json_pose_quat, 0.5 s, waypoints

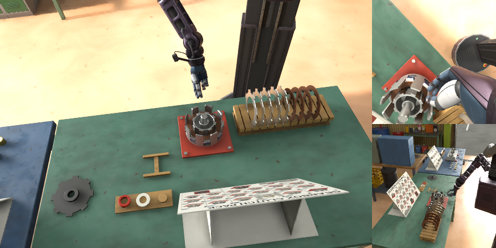R 469 -254 125, 84 34 -41, -40 -10 -91, 6, tips 13 30 104, 20 49 105, 6 49 105, -9 34 53, -18 33 48. Base. Camera 1153 -118 912, -56 -17 -81, -20 98 -6
{"arm": {"position": [0.469, -0.254, 0.125], "rotation": [0.460, -0.682, 0.490, -0.288], "gripper": 0.006, "thumb": [0.013, 0.030, 0.104], "index": [0.020, 0.049, 0.105], "middle": [0.006, 0.049, 0.105], "ring": [-0.009, 0.034, 0.053], "little": [-0.018, 0.033, 0.048]}, "base": [0.000, 0.000, 0.000]}

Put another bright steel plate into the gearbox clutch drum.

{"arm": {"position": [0.467, -0.254, 0.133], "rotation": [0.447, -0.692, 0.495, -0.276], "gripper": 0.007, "ring": [-0.009, 0.034, 0.055], "little": [-0.018, 0.034, 0.049]}}
